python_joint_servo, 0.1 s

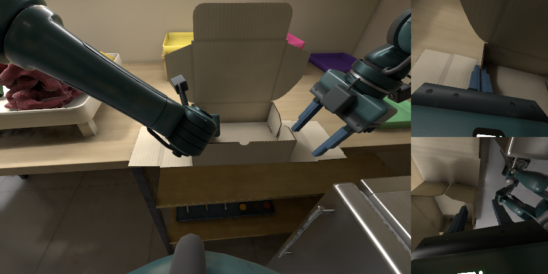R joints 108 72 -88 122 -67 85 -56, 371 -235 95, 7 33 -94, -94 -28 -17, 56. L joints 126 4 -125 116 -126 69 -54, 494 1 50, 82 0 -57, 1 -100 0, 2. Torso joints 259. Base. Head -4 42. Camera 112 -6 343, 74 -5 -67, -7 -100 0
right.servo_j([1.880, 1.257, -1.541, 2.121, -1.165, 1.490, -0.982])
right.gripper.move(0.056)
left.servo_j([2.197, 0.069, -2.189, 2.029, -2.199, 1.206, -0.946])
left.gripper.move(0.002)
torso.move(0.259)
base.move(0.000, 0.000, 0.000)
head.move(-0.071, 0.732)

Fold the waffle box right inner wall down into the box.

right.servo_j([1.891, 1.292, -1.528, 2.168, -1.226, 1.523, -1.090])
left.servo_j([2.193, 0.062, -2.193, 2.027, -2.205, 1.213, -0.938])
left.gripper.move(0.000)
